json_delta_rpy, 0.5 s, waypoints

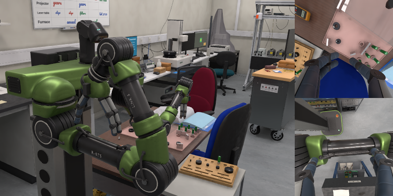R 251 -228 1261, 0 0 -100, 100 0 0, 126, tips 0 -75 146, 12 74 147, -12 74 147. L 141 814 934, 3 -10 -99, -38 92 -10, 26, tips 0 22 145, 12 -20 147, -12 -21 147. Base. Camera 745 -840 1586, -45 84 -29, 88 48 3

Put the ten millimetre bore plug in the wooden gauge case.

{"right": {"position": {"x": 0.1, "y": -0.1, "z": 0.0}}, "left": {"position": {"x": -58.0, "y": 108.4, "z": -57.2}, "rotation": {"roll": 0.1, "pitch": -0.1, "yaw": 1.5}, "grip": 0.21, "thumb": {"thumb_x": 0.0, "thumb_y": -0.2, "thumb_z": 0.3}, "index": {"index_x": 0.0, "index_y": -0.3, "index_z": 0.1}, "middle": {"middle_x": 0.0, "middle_y": -0.3, "middle_z": 0.1}}, "base": {"forward": 0.1, "left": 0.0, "turn_left": 0.0}}
